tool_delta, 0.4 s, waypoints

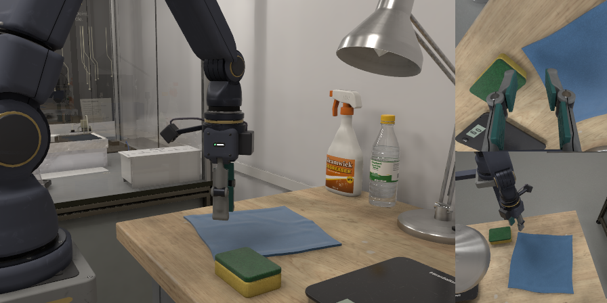R -6 217 682, -1 100 0, 20 1 98, 34. Camera 1192, 0 18 98, 100 0 0

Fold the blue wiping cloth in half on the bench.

R504504546500500532500
